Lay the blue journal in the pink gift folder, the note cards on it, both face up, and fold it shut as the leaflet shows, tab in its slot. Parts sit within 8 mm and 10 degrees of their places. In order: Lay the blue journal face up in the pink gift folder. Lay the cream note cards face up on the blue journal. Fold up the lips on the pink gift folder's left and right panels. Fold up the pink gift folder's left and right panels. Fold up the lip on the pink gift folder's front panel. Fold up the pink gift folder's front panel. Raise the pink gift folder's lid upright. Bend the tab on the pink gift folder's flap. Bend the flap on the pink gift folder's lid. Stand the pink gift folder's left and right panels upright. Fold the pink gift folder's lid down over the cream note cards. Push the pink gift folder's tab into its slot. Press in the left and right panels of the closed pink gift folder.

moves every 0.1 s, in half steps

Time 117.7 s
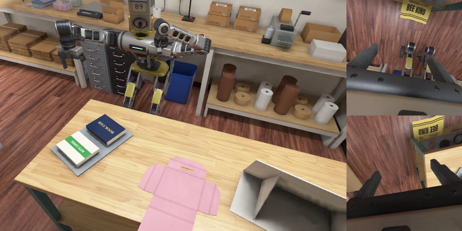C543 R381652490500600500596500472110e361628552 L491644493500600500404500528110e547622525

hold
R500496500 L500496500
R500484500e500484500 L500486500e500484500
R500470500e500468500 L500470500e500468500
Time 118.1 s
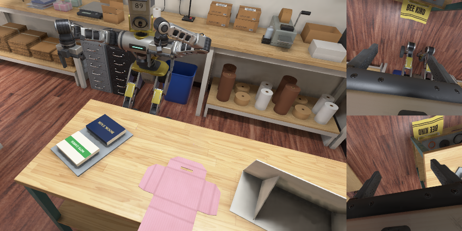C543 R381650490500600500596500472110e362627552 L491642493500600500404500528110e547621525

R500456500e500458500 L500456500e500458500
R500448500e504454500 L500448500e497454501
R500448500e504454500 L500448500e496454500
R500456500e502458501 L500456500e498458499
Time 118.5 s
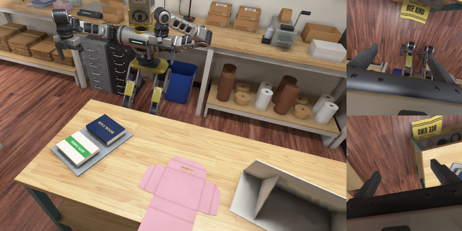C543 R381639490500600500596500472110e362617551 L491631493500600500404500528110e546611525

R500462500e500460500 L500460500e500460500
R500462500e500460500 L500462500e500462500
R500462500e500462500 L500462500e500462500
R500462500e498462499 L500464500e500462500
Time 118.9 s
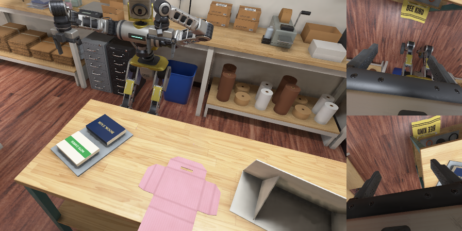C543 R381631490500600500596500472110e362609552 L491623493500600500404500528110e546603525

R500462500e498462499 L500462500e502460501
R500460500e500460500 L500460500e500460500
R500466500e497462501 L500464500e503462499
R500476500e493470501 L500476500e504468500
